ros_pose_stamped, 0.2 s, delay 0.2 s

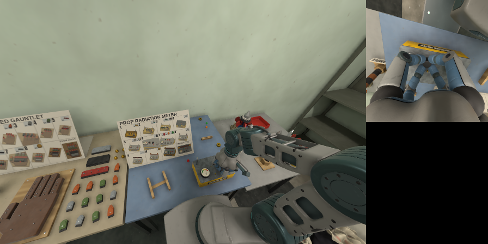R 263 -141 101, 0 0 -100, 53 85 0, 16, tips 0 -17 157, 18 0 157, 0 18 157, -18 0 157. Base. Camera 21 142 724, 71 -19 -68, -25 -97 0
pose: {position: {x: 0.2631, y: -0.1407, z: 0.1012}, orientation: {x: 0.274, y: 0.962, z: -0.001, w: 0.001}}
gripper: {position: 0.0164}
thumb: {thumb_x: 0.0000, thumb_y: -0.0173, thumb_z: 0.1573}
index: {index_x: 0.0176, index_y: 0.0000, index_z: 0.1568}
middle: {middle_x: 0.0000, middle_y: 0.0180, middle_z: 0.1572}
ring: {ring_x: -0.0180, ring_y: 0.0000, ring_z: 0.1567}
base: {forward: 0.0000, left: 0.0000, turn_left: 0.000}

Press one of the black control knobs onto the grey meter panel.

pose: {position: {x: 0.2632, y: -0.1401, z: 0.0878}, orientation: {x: 0.274, y: 0.962, z: -0.001, w: 0.001}}
gripper: {position: 0.0015}
thumb: {thumb_x: 0.0000, thumb_y: -0.0092, thumb_z: 0.1535}
index: {index_x: 0.0066, index_y: 0.0000, index_z: 0.1515}
middle: {middle_x: 0.0000, middle_y: 0.0060, middle_z: 0.1511}
ring: {ring_x: -0.0070, ring_y: 0.0000, ring_z: 0.1514}
